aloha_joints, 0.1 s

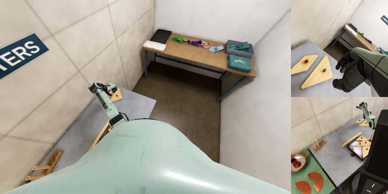R joints -38 32 64 -33 -79 63, 665 331 999, -1 -1 -100, 92 -39 0, 32, tips 19 31 149, 31 81 150, 8 82 150, -13 49 79. Torso joints 842. Base. Camera 100 0 1808, 53 -1 -84, -1 -100 0
[-0.663, 0.560, 1.114, -0.571, -1.372, 1.092, 0.28, 0.019, 0.031, 0.149, 0.031, 0.081, 0.150, 0.008, 0.082, 0.150, -0.013, 0.049, 0.079, 0.842, 0.000, 0.000, 0.000]

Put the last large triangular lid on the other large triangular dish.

[-0.625, 0.662, 0.932, -0.574, -1.279, 1.117, 0.28, 0.019, 0.031, 0.148, 0.031, 0.081, 0.150, 0.008, 0.082, 0.150, -0.013, 0.048, 0.079, 0.842, 0.000, 0.000, 0.000]
